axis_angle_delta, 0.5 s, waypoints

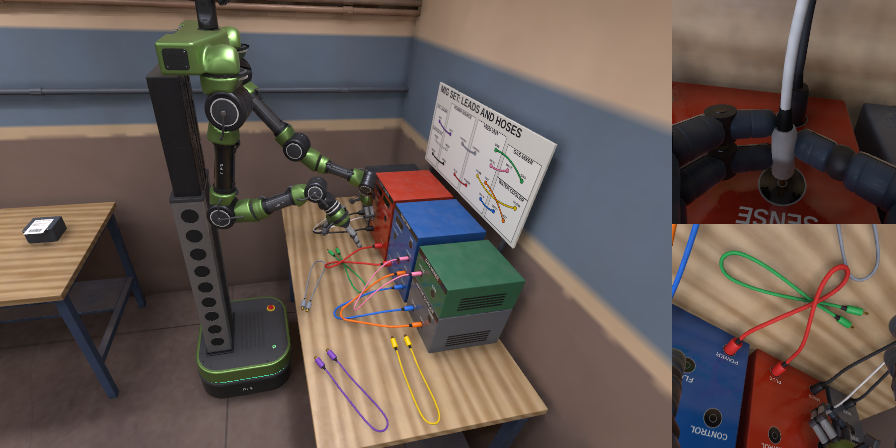R 437 -281 261, 22 22 -95, -71 70 0, 126, tips 0 -75 146, 12 74 147, -12 74 147. L 651 43 113, 15 -10 -98, 4 99 -10, 8, tips 0 13 129, 12 -12 130, -12 -12 130. Base. Camera 155 -1332 1061, 20 80 -56, 98 -21 4

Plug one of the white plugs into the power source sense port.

right position: 0.0 0.0 0.0; thumb: 0.0 0.0 0.0; index: 0.0 0.0 0.0; middle: 0.0 0.0 0.0
left position: 0.6 -0.1 0.1; rotation: -0.10 -0.56 -0.82 0.1; gripper: 0.0; thumb: 0.0 -0.7 -0.4; index: 0.0 0.7 -0.4; middle: 0.0 0.6 -0.3
base: 0.0 0.0 0.0
